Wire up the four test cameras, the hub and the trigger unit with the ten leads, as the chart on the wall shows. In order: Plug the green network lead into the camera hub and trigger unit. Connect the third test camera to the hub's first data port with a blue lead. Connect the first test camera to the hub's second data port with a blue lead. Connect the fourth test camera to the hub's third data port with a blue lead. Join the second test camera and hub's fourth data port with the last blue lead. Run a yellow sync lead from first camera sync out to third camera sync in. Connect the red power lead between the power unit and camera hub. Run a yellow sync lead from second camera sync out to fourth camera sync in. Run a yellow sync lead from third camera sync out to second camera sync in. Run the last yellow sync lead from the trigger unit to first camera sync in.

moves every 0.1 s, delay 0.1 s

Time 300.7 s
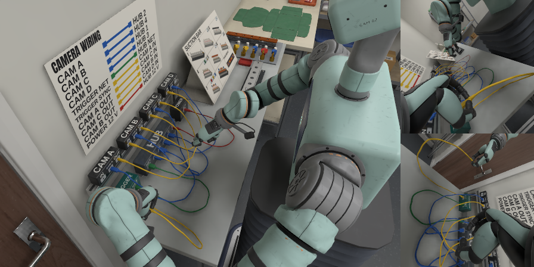C546 R504665402485593533409500458010t514523591i514555592m505536563e553662456 L468664341497600501465500406000t514469589i516453591m505463553e508649275

L497500505 B500500500
L492501511
L484503520
L476505528
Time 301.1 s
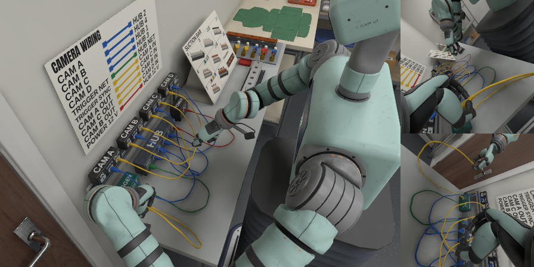C546 R504665401485593533409500458010t514523591i514555592m505536563e553662456 L465665343498600501465500406000t514469589i516453591m505463553e506649278

L470507534e479503540
L468508537e479503546
L469507534500499502500
L471507528
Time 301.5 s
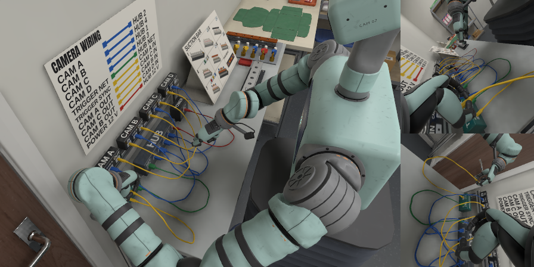C546 R503666401485593533409500458010t514523591i514555592m505536563e553663456 L451669358498600501465500406000t514469589i516453591m505463553e497650294

L474507519
L477508513
L482504508
L488500505
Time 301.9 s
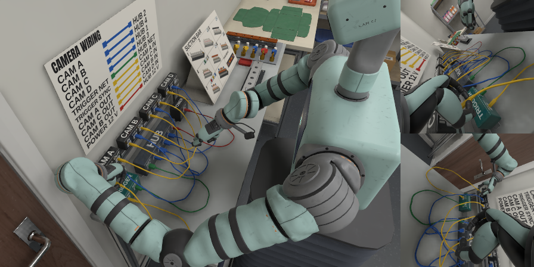C546 R503665401485593533409500458010t514523591i514555592m505536563e553663456 L440673366498600501465500406000t514469589i516453591m505463553e491647308

L494498503
hold
L501498500
hold
hold
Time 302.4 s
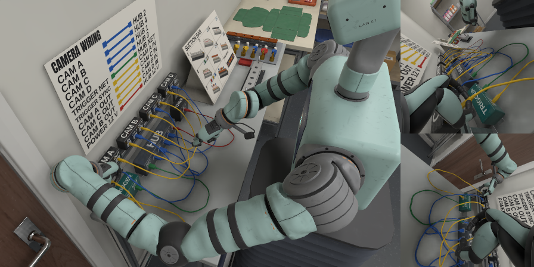C546 R503665401485593533409500458010t514523591i514555592m505536563e553663456 L437674367497600501465500406000t514469589i516453591m505463553e489645312

L500499501500499501500
L498499503500498501500
L498499503501498500500
L499499501
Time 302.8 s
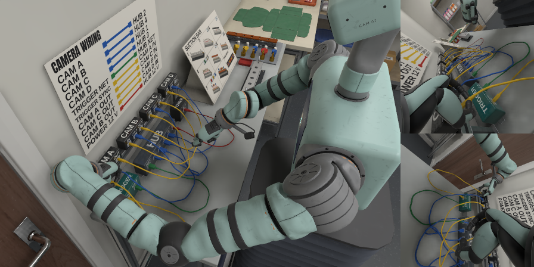C546 R503665401485593533409500458010t514523591i514555592m505536563e553663456 L436674367496600501467500406000t514469589i516453591m505463553e489645312

L499498501
L499497501
L500496501
L501496501
